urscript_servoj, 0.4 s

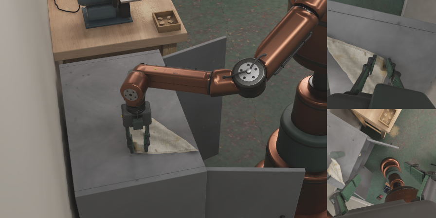R joints 102 25 -66 70 -80 101 -112, 502 94 1326, 0 0 -100, 0 -100 0, 138. L joints 13 61 -4 66 60 -86 115, 425 755 934, 1 0 -100, 76 65 1, 36. Torso joints 581. Camera -309 1710 2177, 41 -62 -67, -85 -53 -3
servoj([1.7745, 0.4291, -1.1580, 1.2268, -1.3980, 1.7688, -1.9470]) # right
rq_move(0) # right
servoj([0.2187, 1.0642, -0.0611, 1.1538, 1.0555, -1.5062, 2.0045]) # left
rq_move(188) # left
set_torso([0.581])

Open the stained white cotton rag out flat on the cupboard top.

servoj([1.7709, 0.4291, -1.1596, 1.2300, -1.4001, 1.7655, -1.9458]) # right
servoj([0.2221, 1.0589, -0.0841, 1.1353, 1.0596, -1.4804, 2.0012]) # left
set_torso([0.583])
